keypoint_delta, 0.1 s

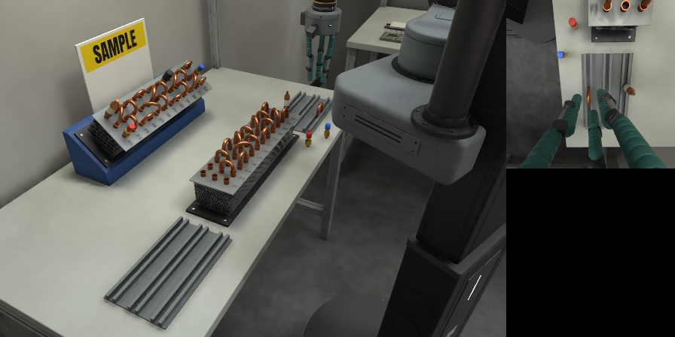R 198 514 1175, 0 100 -2, -97 -1 -25, 31. Base. Camera 678, 0 60 80, 100 0 0

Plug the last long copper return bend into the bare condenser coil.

R525528533501500497499500511 B500500500
